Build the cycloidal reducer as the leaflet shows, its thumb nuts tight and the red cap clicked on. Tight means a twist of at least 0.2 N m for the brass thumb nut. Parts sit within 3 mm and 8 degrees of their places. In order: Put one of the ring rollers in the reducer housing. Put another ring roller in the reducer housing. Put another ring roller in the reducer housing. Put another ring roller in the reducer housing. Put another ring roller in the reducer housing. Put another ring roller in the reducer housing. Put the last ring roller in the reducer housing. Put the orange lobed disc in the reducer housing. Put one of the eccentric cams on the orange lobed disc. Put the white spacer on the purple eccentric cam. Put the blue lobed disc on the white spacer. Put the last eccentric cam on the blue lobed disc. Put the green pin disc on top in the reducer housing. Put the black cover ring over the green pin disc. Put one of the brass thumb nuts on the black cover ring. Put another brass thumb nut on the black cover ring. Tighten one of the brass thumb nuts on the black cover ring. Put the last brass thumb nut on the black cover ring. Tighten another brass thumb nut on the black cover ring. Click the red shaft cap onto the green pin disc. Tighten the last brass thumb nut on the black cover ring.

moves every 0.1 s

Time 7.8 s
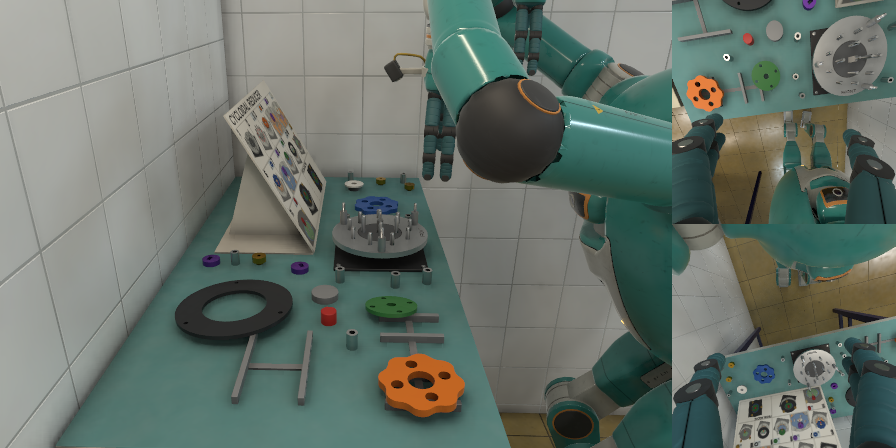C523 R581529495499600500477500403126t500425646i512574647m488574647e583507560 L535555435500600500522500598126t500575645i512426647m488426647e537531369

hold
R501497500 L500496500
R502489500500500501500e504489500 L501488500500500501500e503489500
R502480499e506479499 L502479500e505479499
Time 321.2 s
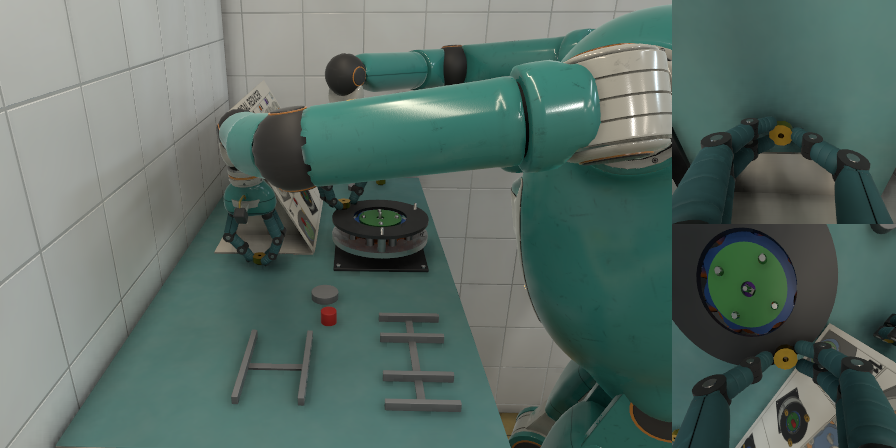C523 R502593490499600500417499445024t500479645i512520646m488520646e559537538 L462611467505600508401504511015t500515644i512484646m488483646e486541393

Rt500499501i500501501
Rt500498501i500501501
Rt500503500i500497500m500496500
Rt500510500i500490500m500490500
R500500500500504500500t500507498i500495499m500495499
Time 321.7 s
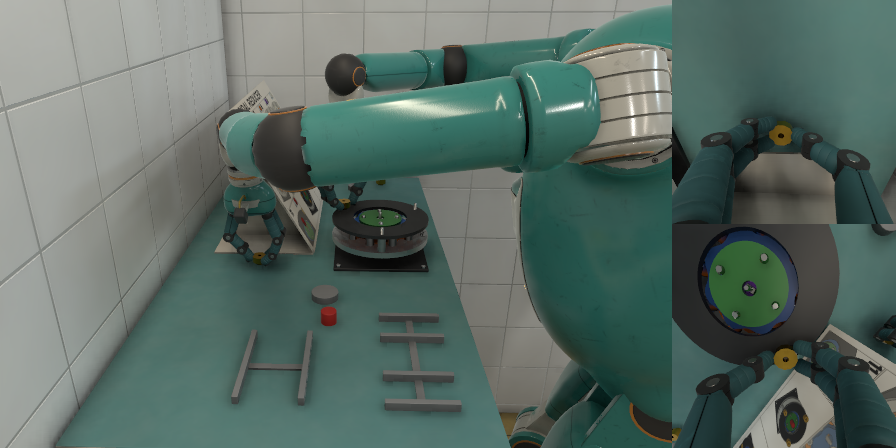C523 R502593490499600500416500445018t500482646i512517647m488517647e559537538 L462611467505600508401504511015t500515644i512484646m488483646e486541393

R500500500500523500500t500502500i500498500m500499500
R500500499500543499500t500509496i500494497m500494497e499500499
R500499499500553500500t500519492i500486495m500485495
R499499500500555500500t500528485i500480491m500477490
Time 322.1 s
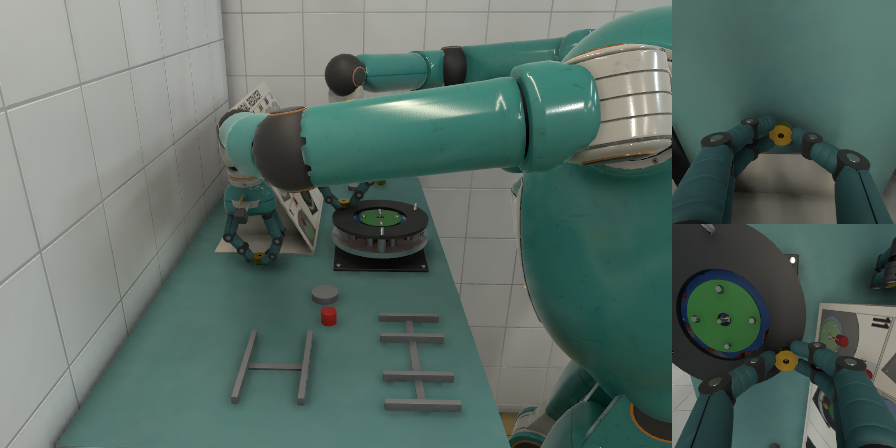C523 R502593489500600500400500506015t500484645i512514646m488518647e559538538 L462611467505600508401504511015t500515644i512484646m488483646e486541393

R499499502500555500500t500528485i500481491m500475489
R500499503501555500500i500483492m500473488
R499499502501555500500i500484493e500502500
R500499503500552500500m500473488
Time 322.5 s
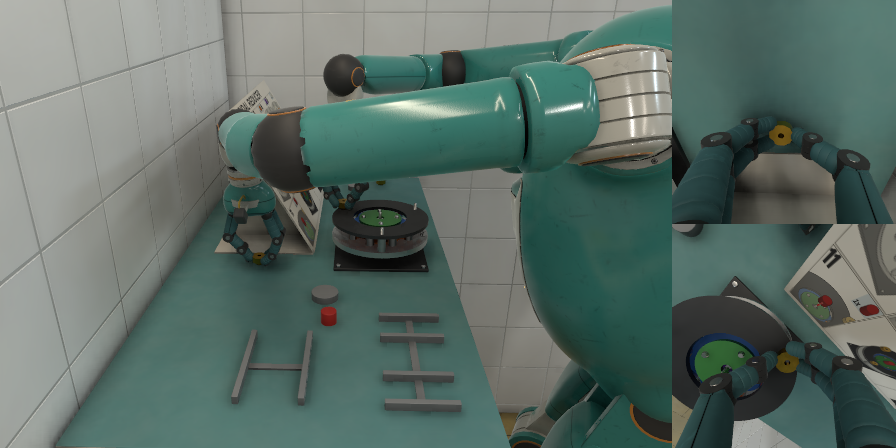C523 R501593488500600500436500576011t500486644i512508644m488519647e558540537 L462611467505600508401504511015t500515644i512484646m488483646e486541393

R501499504500534500500i500487494m500472487
R503499504i500491496m500471487
Ri500494496m500470486
hold
Rt500519491i500495498m500477491
Rt500507497i500498499m500492497
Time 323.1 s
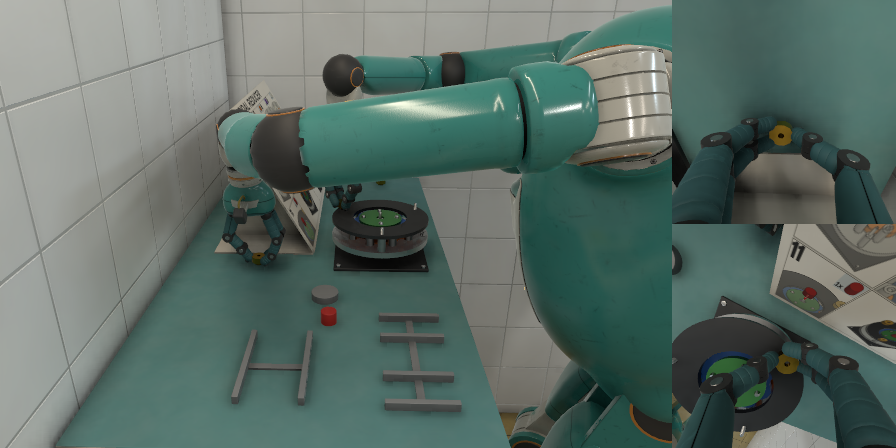C523 R500593488500600500452500587011t500486644i512507644m488520647e558541537 L461611467505600508401504511015t500515644i512484646m488483646e486541393

Rt500499500i500501500m500501500
Rt500498500i500502500m500502500
Rt500497500i500503500m500503500
Rt500496500i500504500m500503500
Rt500492500i500515501m500505499
Rt500493501i500519502m500503500
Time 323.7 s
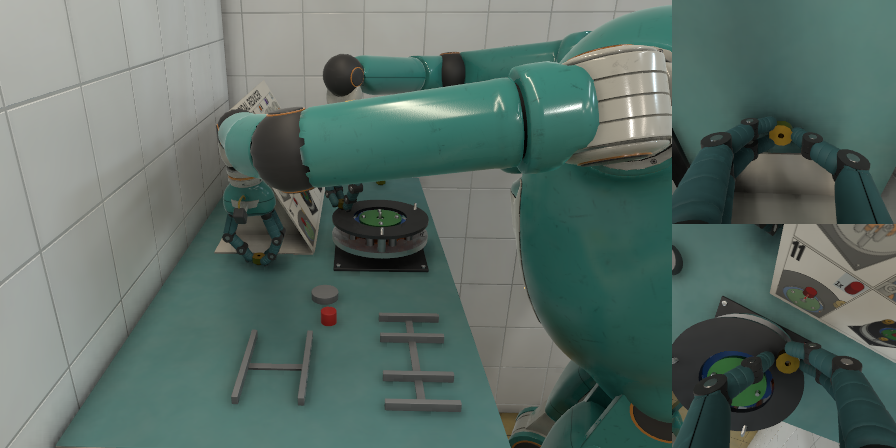C523 R501593488500600500452500588022t500479644i512512644m488525647e558541537 L462611467505600508401504511015t500515644i512484646m488483646e486541393

Ri500521502m500500499
Ri500518502 Lm500516494
Ri500504501
Rt500499500i500497500m500499500
